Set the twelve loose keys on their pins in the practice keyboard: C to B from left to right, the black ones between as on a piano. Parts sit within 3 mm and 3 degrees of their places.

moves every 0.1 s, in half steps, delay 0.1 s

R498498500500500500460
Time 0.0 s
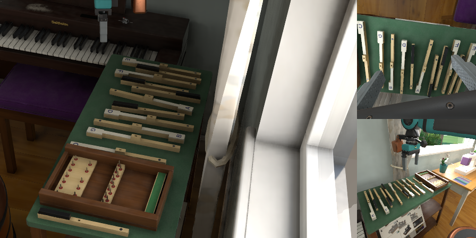C540 R461711596500600500483500599110

R499498496500500500460
R502498490500502500460
R506498477500504500460
R510498463500506500460
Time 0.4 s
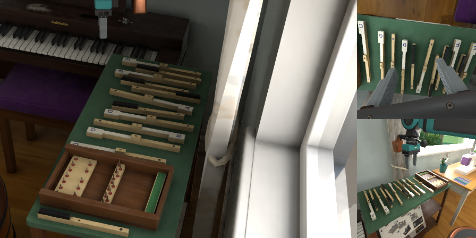C540 R461711595500600500484500599053

R515504446500508500500
R520512430500510500500
R525528417500514500500
R527542408500514500500
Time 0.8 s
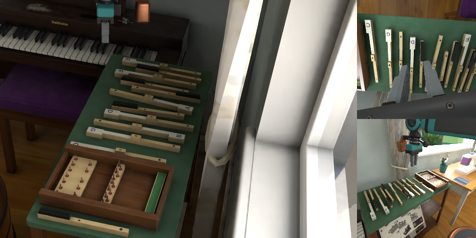C540 R465712584500600500490500599024

R529558406500514500500
R528568406498514498500
R530578405498516498500
R528582405498516498500
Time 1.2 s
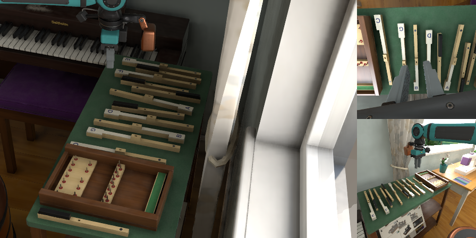C540 R470724567500600500499500600024

R529584404500516500500
R529582405500514500500
R527582410498514500500
R525582418498512498500
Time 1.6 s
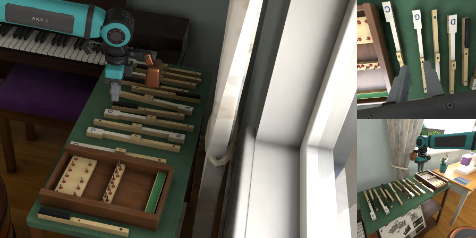C540 R476740549499600501510499600024

R519584432498512498500
R515584448
R509582466498506500500
R505576481
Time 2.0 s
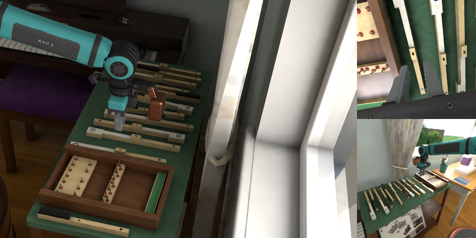C540 R480757537500600501516500599024

R501568492500502498500
R500556498
R498540500
R498526500
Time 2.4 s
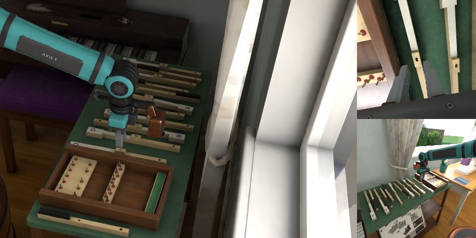C540 R481769535500600501517500598024

R498514500
hold
hold
hold
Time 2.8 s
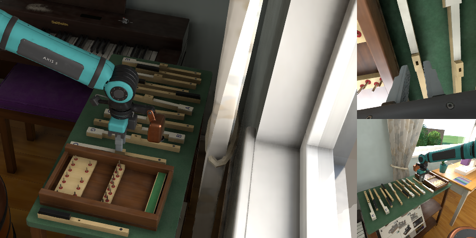C540 R481772534500600500517500598024

hold
hold
R498494502
R496494503
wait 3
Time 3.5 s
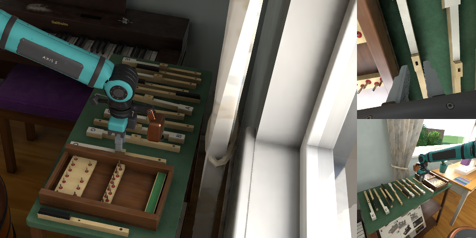C540 R481772535500600500517500598024

R498504500
R498514502
R498522502
R498526502
R498520500
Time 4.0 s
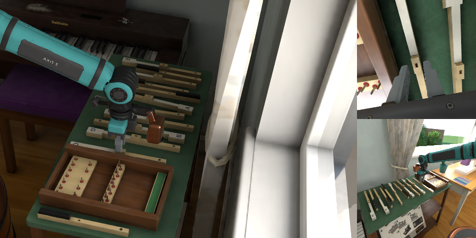C540 R481774535500600500517500598024

R498514500
hold
hold
R500498500
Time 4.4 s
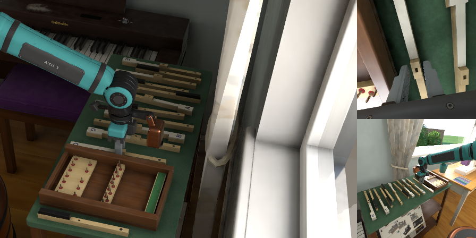C540 R480778535500600500517500598024

R500498500500500500476
hold
hold
hold
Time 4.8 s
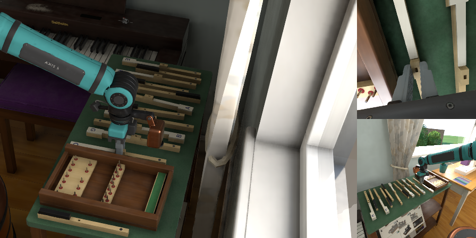C540 R481778535500600500517500598013

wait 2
R498484500
R498464500
R497434496
R498414490
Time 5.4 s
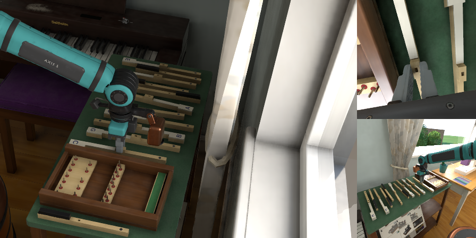C540 R481774535500600500517500598013

R499412472500502500500
R500426451500504500500
R502456431500504500500
R502482424498504500500
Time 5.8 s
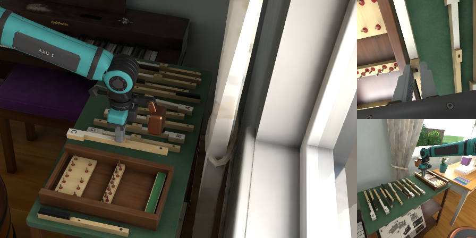C540 R481760528500600501519499598013

R502502438498504500500
R500510459
R498506480
hold
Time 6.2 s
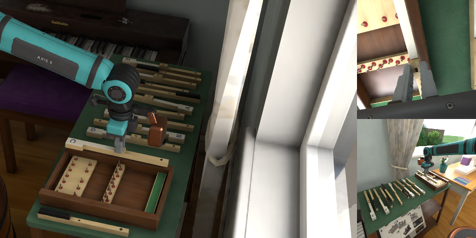C540 R482760517500600500521500598013

hold
hold
R498500502
R498502502
R498506502
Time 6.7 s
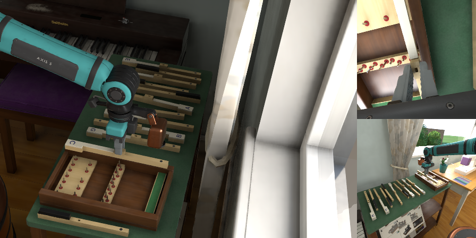C540 R481760517500600500521500598013

R498508502
R498510502
R498510500
R498510500
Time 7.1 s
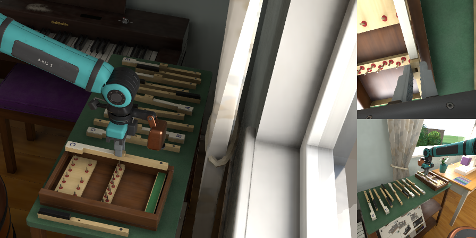C540 R481763517500600500521500598013

R498510500
R498510502
R498510502
R498510502
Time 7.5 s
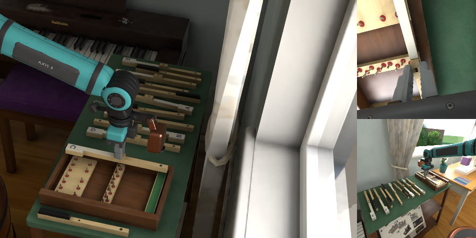C540 R481765517500600500521500598013

R498510500
R498510500
R498510500
R498510502
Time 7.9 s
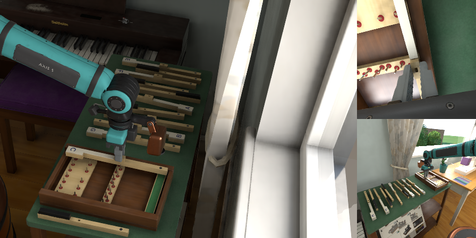C540 R482767517500600500521500598013

R497508503
hold
R498498500
hold
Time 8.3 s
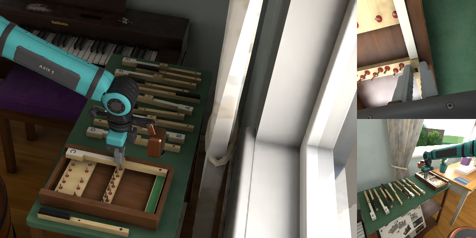C540 R481769517500600500521500598013

hold
hold
R498496500500500500514
R498496500500500500505
hold
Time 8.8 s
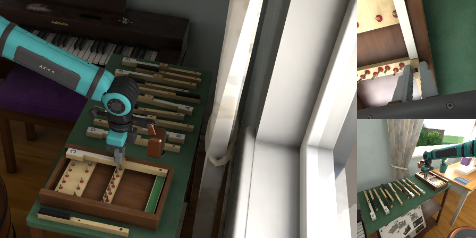C540 R482769517500600500521500598014

R497498503
R497492503
R498478502
R495468497500500500505
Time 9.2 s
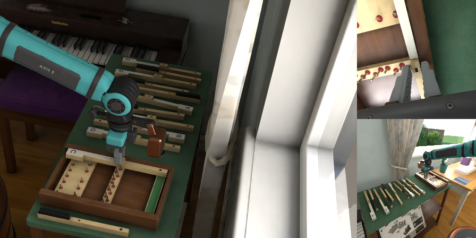C540 R481769517500600500521500598018

R489468486
R477476470
R465486450
R453494432
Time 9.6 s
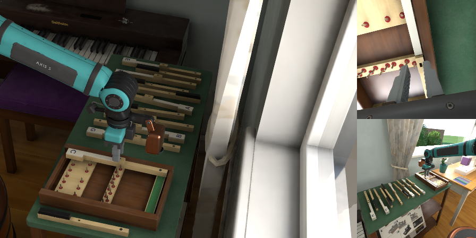C540 R480764515500600500521500598023

R441498416
R435498407500498500500
R432496402
R432496402
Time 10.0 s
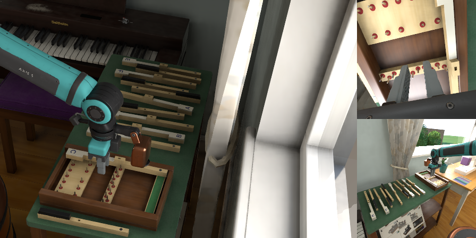C540 R470764500500600501521499598023

R433496401498498500500
R436500405
R442506416
R452516432
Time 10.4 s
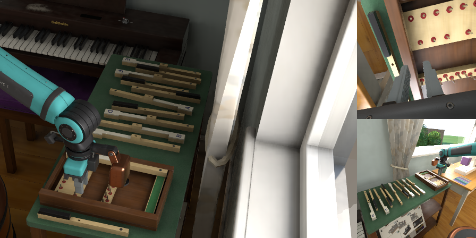C540 R458764481500600501519499598023

R466530452
R478538470
R489534486
R495522497
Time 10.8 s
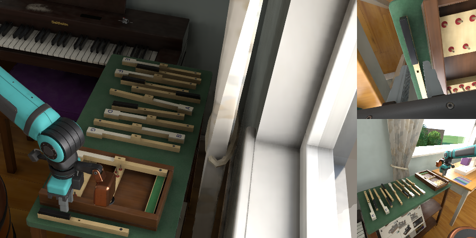C540 R451769471500600501519499598023

hold
hold
hold
R496504503
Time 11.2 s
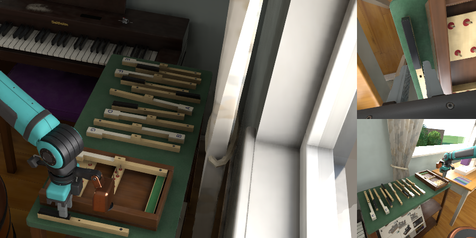C540 R450772470500600500519500598023

R496512503
R496522503
R498526500
R498520500
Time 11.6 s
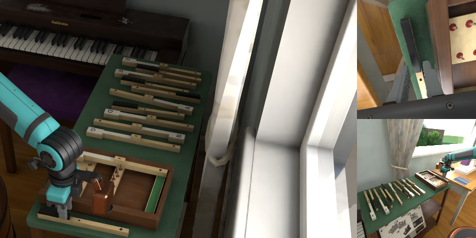C540 R450775470500600500519500598023

R498512500
R498504502
hold
hold
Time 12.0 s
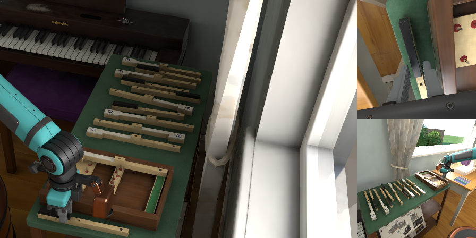C540 R450778470500600500519500598023

R498498500500498500477
hold
hold
hold
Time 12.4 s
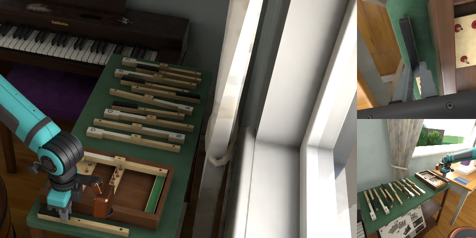C540 R450778470500600500518500598012

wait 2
R498484502
R498466502
R501438508
R505418515
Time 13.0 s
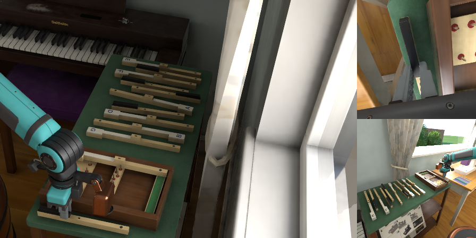C540 R450775470499600500518500598011

R514414534
R526424552500502498500
R538450574
R546474591500502500500
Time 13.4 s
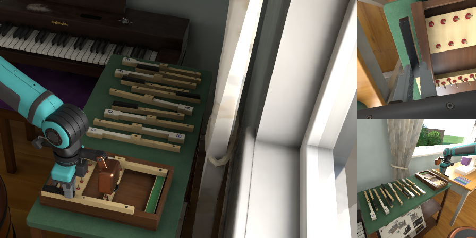C540 R454760477500600500519500598011

R551492602
R552496606
R552498606502502498500
R551498604
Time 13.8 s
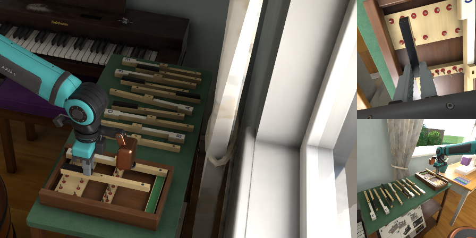C540 R464758496499600500520501598011

R545498591
R538500576
R526506554502502500500
R516510536
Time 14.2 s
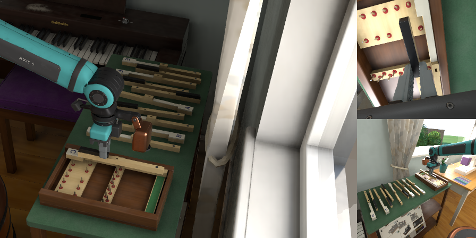C540 R472759512500600500521500598011

R506508517
hold
hold
hold
R500498500
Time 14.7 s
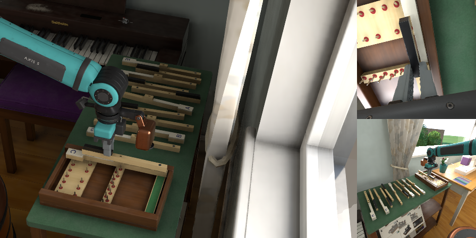C540 R474761515500600501521499598011

R500502500
R498506500
R498508502
R498508502
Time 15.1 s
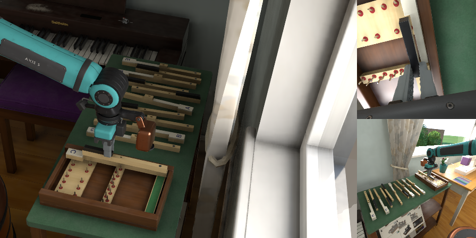C540 R474761515500600501521499598011

R498510502
R496510501
R496510501
R498510500
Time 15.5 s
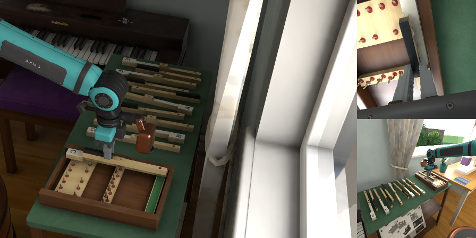C540 R474764515500600501521500598011

R498510500
R498510502
R498510500498500500500
R498510500
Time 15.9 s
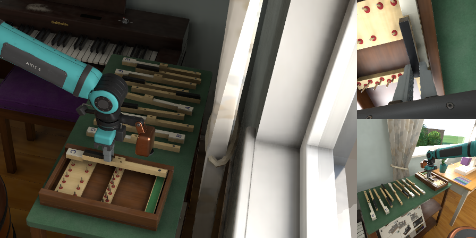C540 R474766515500600501521499598011

R498510500
R498510500
R498508500
hold
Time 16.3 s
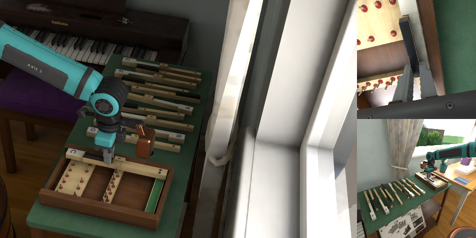C540 R474769515499600500521500598011

hold
hold
R498498500500500500515
R498498500500500500505
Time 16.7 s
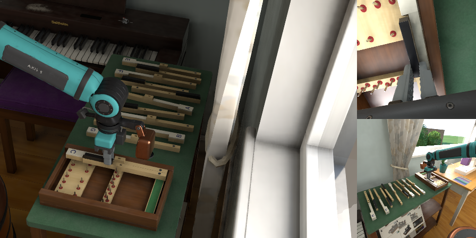C540 R474769515499600500521500598015

R498496502
R498484502
R499472504500500498508
R503466512
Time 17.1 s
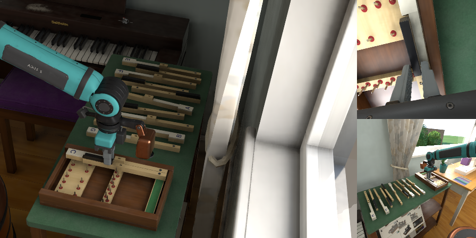C540 R474768515499600500521500598016

R507470525
R520480547500498500500
R531490567
R539498588
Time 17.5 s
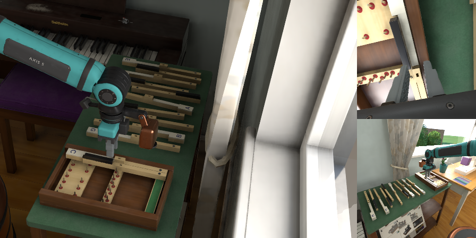C540 R477764521500600500520500598024

R545498601500498500500
R549498608
R549498610500498500500
R550498610
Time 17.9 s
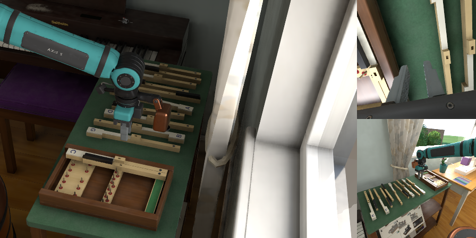C540 R486764540500600500519500598024

R550498610502498500500
R552502610
R549508609502498498500
R543524598500498498500
